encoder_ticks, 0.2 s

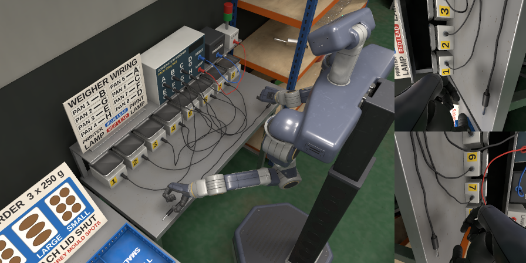R joints 97 53 -139 123 -25 -72 31, 376 -318 68, 22 -67 -71, 95 31 0, 14, tips 17 27 107, 18 67 108, 7 44 74, -10 40 66, -21 39 60. L joints 89 -18 -37 115 18 -52 -97, 372 448 65, 19 70 -69, -96 28 3, 13, tips 17 -27 107, 17 -67 108, 7 -43 75, -10 -40 66, -21 -39 60. Torso joints 590. Base. Camera -145 917 1236, 42 -53 -74, -79 -62 -1
3148,2651,467,3447,1763,1234,2401,14,17,27,107,18,67,108,7,44,74,-10,40,66,-21,39,60,3066,1842,1629,3356,2258,1458,942,13,17,-27,107,17,-67,108,7,-43,75,-10,-40,66,-21,-39,60,590,0,0,2048

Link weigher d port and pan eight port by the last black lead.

3092,2664,474,3380,1773,1207,2498,13,17,27,107,18,67,108,7,44,74,-10,40,66,-21,39,60,3060,1828,1621,3312,2213,1532,1001,13,17,-27,107,17,-67,107,7,-43,75,-10,-40,65,-21,-39,60,590,0,0,2048
